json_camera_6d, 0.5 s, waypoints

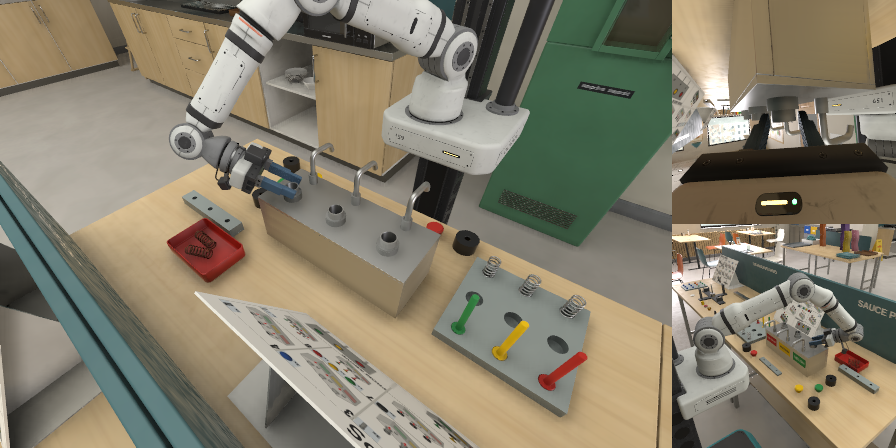R -95 -84 663, 90 40 19, 16 -69 70, 40. Base. Camera 556, -2 -72 -70
{"arm": {"position": [-0.095, -0.084, 0.663], "rotation": [-0.410, 0.603, 0.684, 0.158, -0.692, 0.704], "gripper": 0.040}, "base": [0.000, 0.000, 0.000]}

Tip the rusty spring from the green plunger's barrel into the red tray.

{"arm": {"position": [-0.096, -0.081, 0.666], "rotation": [-0.411, 0.602, 0.684, 0.159, -0.692, 0.704], "gripper": 0.033}, "base": [0.000, 0.000, 0.000]}
